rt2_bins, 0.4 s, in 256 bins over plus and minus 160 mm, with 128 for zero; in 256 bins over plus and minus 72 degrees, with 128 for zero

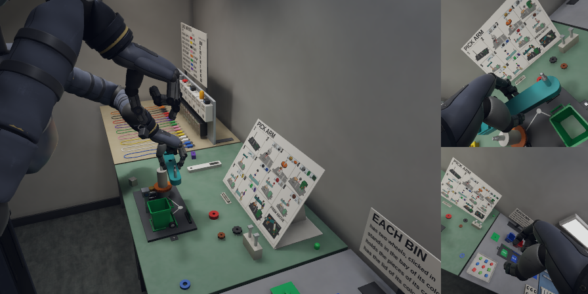R 420 -301 557, 0 0 -100, 98 19 0, 23, tips 14 21 124, 15 74 125, 6 43 74, -10 40 66, -21 39 59. L 450 120 199, 0 -1 -100, -99 -10 0, 30, tips 15 -24 124, 23 -69 126, 6 -69 125, -10 -43 56, -22 -42 51. Base. Camera 426 -872 788, 17 87 -47, 98 -18 1

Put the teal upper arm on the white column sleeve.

0 128 128 128 128 128 128 193 128 128 128 128 128 128 128 128 128 128 128 128 128 128 128 119 166 145 128 128 158 214 128 128 128 128 128 128 128 128 128 128 128 128 128 128 128 128 128 128
